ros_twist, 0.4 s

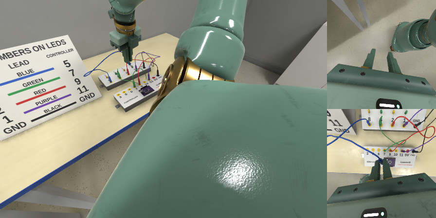R 352 -564 208, 18 -13 -98, -46 -89 3, 9. L 390 263 184, 3 -37 -93, -100 -8 0, 34. Base. Head -82 50. Camera 133 -76 492, 9 -64 -77, -99 -14 0

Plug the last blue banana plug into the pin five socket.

right_twist: {linear: {x: 0.051, y: 0.029, z: -0.041}, angular: {x: -0.15, y: -0.36, z: -0.27}}
right_gripper: {position: 0.000}
left_twist: {linear: {x: 0.000, y: 0.000, z: 0.000}, angular: {x: 0.00, y: 0.00, z: 0.00}}
left_gripper: {position: 0.034}
cmd_vel: {linear: {x: 0.000, y: 0.000}, angular: {z: 0.000}}
head: {pan: 0.00, tilt: 0.00}
